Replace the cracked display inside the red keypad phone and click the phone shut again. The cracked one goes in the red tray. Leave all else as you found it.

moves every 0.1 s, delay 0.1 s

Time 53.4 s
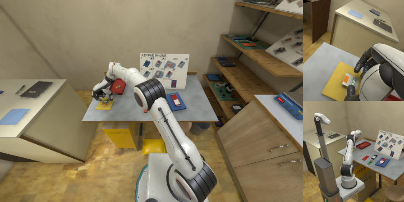C549 R407660383499598479400500506023t524535655i524598656m509562605r486557593l470556584e499573318 E503549

R501503499
R501501500
R501500500
hold
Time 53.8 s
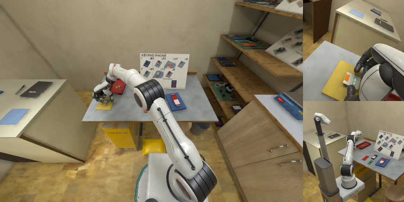C549 R406662383499598478400500506023t524535655i524598656m509562605r486557593l470556584e499575319 E503549

hold
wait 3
R500501498
R499504497
R499505497
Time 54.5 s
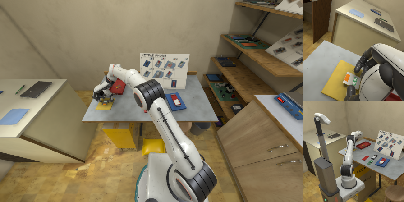C549 R406663383499598478400500506023t524535655i524598656m509562605r486557593l470556584e498575319 E503549

R499504498
hold
hold
Rt501504500i500497500
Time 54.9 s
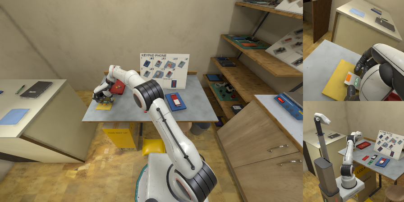C549 R406664383499598478400500506023t524535655i524598656m509562605r486557593l470556584e498576319 E503549

Rt501506500i501495500
hold
Ri500495500
Rt500498500i500499500
